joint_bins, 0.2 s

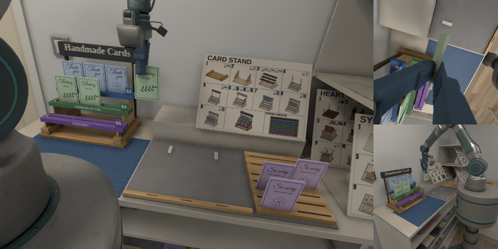R joints 25 28 99 -1 53 -93, 534 -233 303, 0 -1 -100, -93 37 -1, 4. Torso joints 359. Base. Camera -216 -193 478, 86 -25 -45, -24 -97 8

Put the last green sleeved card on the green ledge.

111 136 115 126 134 146 0 128 128 128 128
